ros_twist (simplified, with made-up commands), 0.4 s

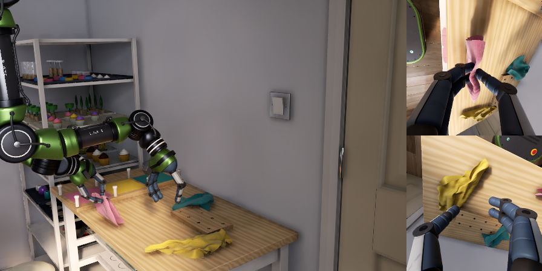R 470 -307 942, 9 0 -100, -42 91 -3, 53, tips 0 -35 146, 12 34 147, -12 34 147. L 371 -14 882, 47 2 -88, 88 4 47, 0, tips 0 9 147, 12 -7 148, -12 -6 149. Base. Camera -134 -1303 1383, 59 78 -21, 80 -60 -3

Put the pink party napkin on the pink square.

right_twist: {linear: {x: 0.000, y: 0.000, z: 0.000}, angular: {x: 0.00, y: 0.00, z: 0.00}}
right_gripper: {position: 0.053}
right_thumb: {thumb_x: 0.000, thumb_y: 0.000, thumb_z: 0.000}
right_index: {index_x: 0.000, index_y: 0.000, index_z: 0.000}
right_middle: {middle_x: 0.000, middle_y: 0.000, middle_z: 0.000}
left_twist: {linear: {x: 0.005, y: 0.008, z: 0.032}, angular: {x: 0.00, y: 0.02, z: 0.01}}
left_gripper: {position: 0.000}
left_thumb: {thumb_x: 0.000, thumb_y: 0.000, thumb_z: 0.000}
left_index: {index_x: 0.000, index_y: 0.000, index_z: 0.000}
left_middle: {middle_x: 0.000, middle_y: 0.000, middle_z: 0.000}
cmd_vel: {linear: {x: 0.000, y: 0.000}, angular: {z: 0.000}}
